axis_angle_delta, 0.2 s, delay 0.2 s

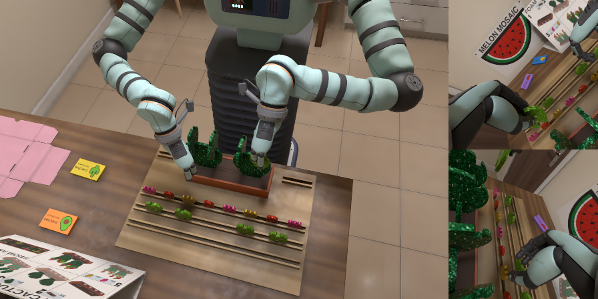R 493 -81 173, -17 -9 -98, 73 66 -19, 21, tips 12 22 104, 18 56 106, 3 56 106. L 466 103 249, -6 -1 -100, -100 0 6, 4, tips 13 -31 104, 18 -46 106, 3 -49 105. Base. Camera 899 179 934, -53 -20 -83, -27 96 -6

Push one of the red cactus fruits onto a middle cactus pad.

right position: 2.3 3.9 -4.9; rotation: -0.17 0.23 -0.96 26.0; gripper: 2.1; thumb: 0.0 0.1 0.1; index: 0.0 -0.1 0.0; middle: 0.0 0.0 0.0
left position: -5.6 0.5 2.8; rotation: 0.51 -0.86 -0.05 0.6; gripper: 0.0; thumb: 0.1 -0.3 -0.1; index: 0.0 0.3 -0.1; middle: 0.0 0.0 0.0
base: 0.0 0.0 0.0
